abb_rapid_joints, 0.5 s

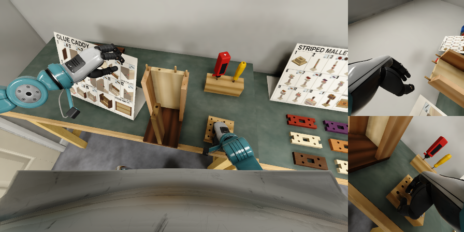R joints -18 12 -20 114 -15 -56 36, 329 -176 840, 5 5 -100, 99 -11 4, 9, tips 18 30 106, 18 64 108, 6 44 74. L joints 68 75 -94 125 -79 -16 134, 455 176 1141, 64 -42 -65, -33 62 -71, 21, tips 15 -29 124, 21 -65 126, 4 -65 126. Torso joints 441. Base. Head 0 62. Camera 95 0 1478, 47 0 -88, 0 -100 0
T_ROB_R: MoveAbsJ [-18.1,12.3,-19.5,114.4,-14.8,-55.5,35.5], vmax, fine, tool0;
T_ROB_R: g_MoveTo 9.1;
T_ROB_R: Set_thumb [17.5,29.7,106.0];
T_ROB_R: Set_index [17.8,63.7,107.6];
T_ROB_R: Set_middle [6.4,43.8,73.7];
T_ROB_L: MoveAbsJ [68.1,75.2,-93.8,124.8,-78.9,-15.7,134.2], vmax, fine, tool0;
T_ROB_L: g_MoveTo 20.7;
T_ROB_L: Set_thumb [14.9,-29.0,124.4];
T_ROB_L: Set_index [21.0,-64.6,125.6];
T_ROB_L: Set_middle [4.1,-64.9,125.7];
Set_torso [440.7];
Set_base [0.0,0.0,0.0];
Set_head [0.0,62.1];

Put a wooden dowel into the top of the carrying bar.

T_ROB_R: MoveAbsJ [-18.2,12.1,-19.5,112.9,-15.2,-54.0,35.9], vmax, fine, tool0;
T_ROB_R: g_MoveTo 9.2;
T_ROB_R: Set_thumb [17.5,29.6,106.0];
T_ROB_R: Set_index [17.7,64.2,107.6];
T_ROB_R: Set_middle [6.4,43.9,73.9];
T_ROB_L: g_MoveTo 20.9;
T_ROB_L: Set_thumb [14.7,-28.8,124.4];
T_ROB_L: Set_index [20.9,-64.7,125.8];
T_ROB_L: Set_middle [4.2,-64.8,125.8];
Set_base [0.0,-0.1,0.0];
